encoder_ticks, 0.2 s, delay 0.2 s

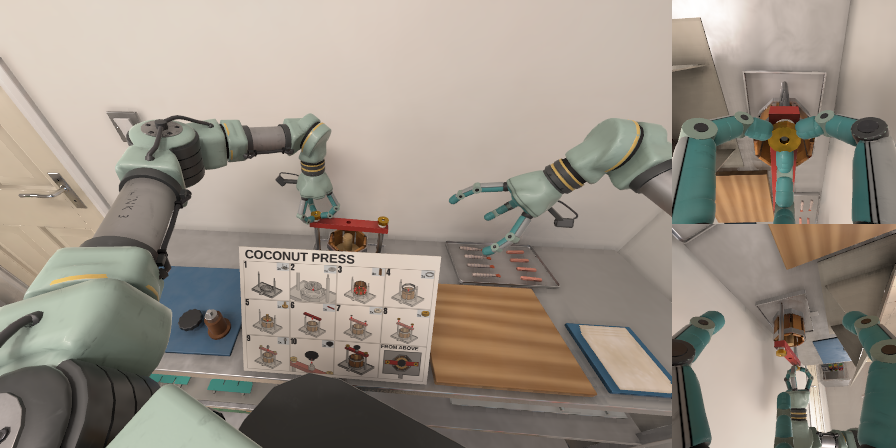R joints 89 23 -74 61 -101 99 38, 630 -63 284, 0 56 -83, -86 42 28, 130, tips 0 -73 147, 63 36 147, -63 36 147. L joints 102 43 -109 77 -109 98 50, 579 331 193, 0 0 -100, 66 75 0, 24, tips 0 21 131, 17 -11 131, -17 -9 131. Torso joints 446. Base. Head 26 40. Camera 105 38 640, 68 33 -65, 44 -90 0
3064,2313,1202,2742,894,3169,2478,130,0,-73,147,63,36,147,-63,36,147,3203,2543,812,2921,804,3163,2617,24,0,21,131,17,-11,131,-17,-9,131,446,0,0,2048,2342,2504

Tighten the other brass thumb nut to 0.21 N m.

3064,2314,1202,2744,894,3168,2479,129,0,-73,146,63,36,147,-63,37,147,3229,2538,766,2921,842,3133,1964,9,0,11,126,2,-1,120,-1,-1,120,446,0,0,2048,2342,2504
